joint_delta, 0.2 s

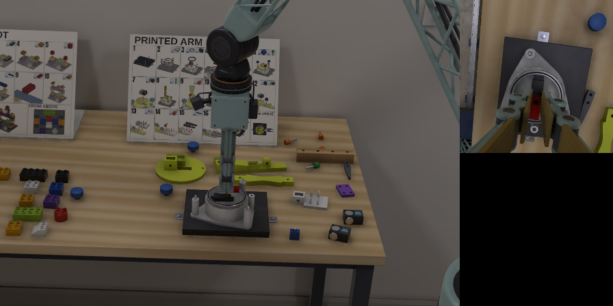R joints 34 29 118 0 32 147, 571 -361 905, 1 -1 -100, 0 -100 1, 14. Torso joints 42. Base. Camera 579 1164 1813, -1 -88 -48, -100 -1 4

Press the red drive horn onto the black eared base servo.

R499501504496491505486
